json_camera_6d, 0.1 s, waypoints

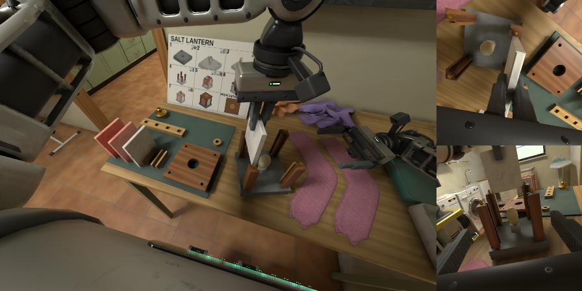R 326 3 414, -100 4 -2, -4 -79 62, 110. L 87 -48 322, 1 62 79, -100 4 -3, 10. Base. Head 14 52. Camera 470, 0 -62 -79
{"right": {"position": [0.326, 0.003, 0.414], "rotation": [-0.008, -0.616, -0.787, -0.043, -0.786, 0.616], "gripper": 0.110}, "left": {"position": [0.087, -0.048, 0.322], "rotation": [0.051, 0.784, -0.618, -0.999, 0.044, -0.026], "gripper": 0.010}, "base": [0.000, 0.000, 0.000], "head": [0.245, 0.906]}

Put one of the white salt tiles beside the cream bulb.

{"right": {"position": [0.326, 0.003, 0.415], "rotation": [-0.008, -0.616, -0.787, -0.043, -0.787, 0.616], "gripper": 0.110}, "left": {"position": [0.087, -0.043, 0.328], "rotation": [0.036, 0.786, -0.617, -0.999, 0.030, -0.020], "gripper": 0.000}, "base": [0.000, 0.000, 0.000], "head": [0.237, 0.903]}
